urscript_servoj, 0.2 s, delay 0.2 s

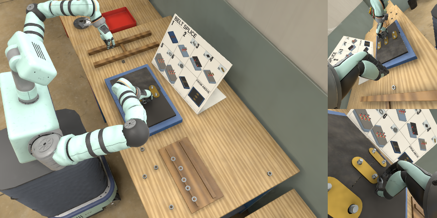R joints 117 51 -97 118 86 -84 124, 521 -55 898, 0 0 -100, 100 1 0, 6, tips 14 25 91, 15 50 92, 6 36 60. L joints 73 96 -41 112 145 -79 -6, 471 271 1004, -1 1 -100, -42 91 1, 0, tips 11 -40 102, 18 -37 104, 3 -41 105. Torso joints 155. Base. Camera 290 -717 1887, 25 50 -83, 90 -44 0
servoj([2.0456, 0.8952, -1.6961, 2.0539, 1.5000, -1.4628, 2.1727]) # right
rq_move(237) # right
set_thumb([0.014, 0.025, 0.091]) # right
set_index([0.015, 0.050, 0.092]) # right
set_middle([0.006, 0.036, 0.060]) # right
servoj([1.2748, 1.6754, -0.7236, 1.9554, 2.5273, -1.3793, -0.1070]) # left
rq_move(255) # left
set_thumb([0.011, -0.040, 0.102]) # left
set_index([0.018, -0.037, 0.104]) # left
set_middle([0.003, -0.041, 0.105]) # left
set_torso([0.155])
set_base([0.000, 0.000, 0.0000])

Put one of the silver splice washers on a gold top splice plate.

servoj([2.0687, 0.8832, -1.6856, 2.0393, 1.5366, -1.4730, 2.1660]) # right
rq_move(243) # right
set_thumb([0.014, 0.026, 0.090]) # right
set_index([0.015, 0.049, 0.092]) # right
set_middle([0.006, 0.036, 0.061]) # right
set_thumb([0.014, -0.047, 0.099]) # left
set_index([0.017, -0.033, 0.102]) # left
set_middle([0.004, -0.037, 0.103]) # left
set_base([0.000, 0.000, 0.0003])
